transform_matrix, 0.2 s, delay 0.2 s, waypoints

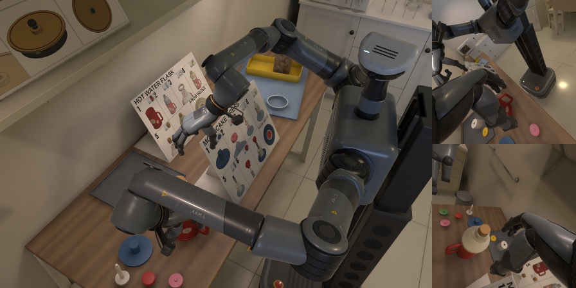R 491 197 342, 0 1 -100, 88 48 1, 75, tips 16 0 123, 28 92 124, 6 92 124, -13 40 66. L 425 451 306, 0 0 -100, 38 92 0, 71, tips 17 -3 124, 28 -90 125, 6 -90 124, -13 -40 67. Base. Camera 212 836 1055, 23 -67 -71, -95 -33 0
right matrix: -0.476 0.879 0.005 0.491 0.879 0.476 0.005 0.197 0.002 0.007 -1.000 0.342; gripper: 0.075; thumb: 0.016 0.000 0.123; index: 0.028 0.092 0.124; middle: 0.006 0.092 0.124; ring: -0.013 0.040 0.066
left matrix: -0.924 0.382 0.000 0.425 0.382 0.924 0.000 0.451 0.000 0.000 -1.000 0.306; gripper: 0.071; thumb: 0.017 -0.003 0.124; index: 0.028 -0.090 0.125; middle: 0.006 -0.090 0.124; ring: -0.013 -0.040 0.067
base: 0.000 0.000 0.000

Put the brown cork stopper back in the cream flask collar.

right matrix: -0.436 0.900 -0.001 0.473 0.900 0.436 -0.005 0.158 -0.004 -0.003 -1.000 0.357; thumb: 0.016 0.001 0.123
left matrix: -0.922 0.387 0.001 0.426 0.387 0.922 0.001 0.452 0.000 0.001 -1.000 0.306; thumb: 0.018 -0.003 0.124; index: 0.027 -0.090 0.125; ring: -0.013 -0.040 0.066
